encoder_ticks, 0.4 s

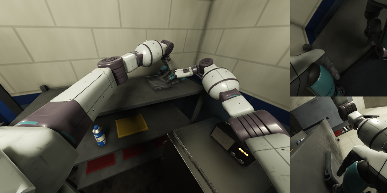R joints 84 4 -43 42 108 -84 -103, 842 148 1239, 22 59 -78, -60 71 37, 13, tips 21 35 153, 23 82 155, 9 55 93. L joints 103 23 -83 45 74 -80 -25, 934 264 1242, -7 51 -86, -74 55 39, 9, tips 22 -39 152, 23 -83 154, 9 -54 86. Torso joints 563. Head 25 33. Camera 116 38 1563, 76 35 -54, 42 -91 0
3001,2090,1554,2529,3278,1088,876,13,21,35,153,23,82,155,9,55,93,3217,2305,1105,2562,2888,1138,1765,9,22,-39,152,23,-83,154,9,-54,86,563,2332,2423

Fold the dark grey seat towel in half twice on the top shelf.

3000,2105,1535,2575,3249,1110,918,13,21,35,153,23,82,154,9,55,93,3221,2304,1107,2560,2888,1133,1763,16,22,-33,153,23,-84,155,9,-54,93,563,2332,2423
